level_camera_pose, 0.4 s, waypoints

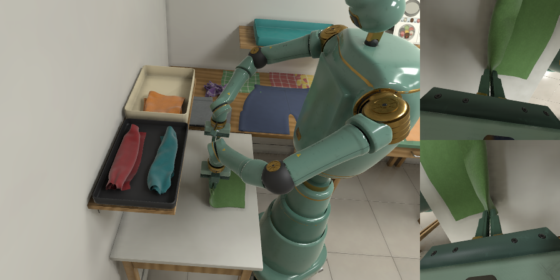R 72 925 966, -5 100 -6, -100 -5 5, 4. L 61 922 735, -4 100 7, 100 5 -4, 5. Base. Camera 1028, 4 68 73, 100 -5 0
R518731492495600494400495505004 L515731434496600507600505496005 B500500500

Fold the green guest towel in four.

R518732492495600494400495505004 L515731434495600507600505496004
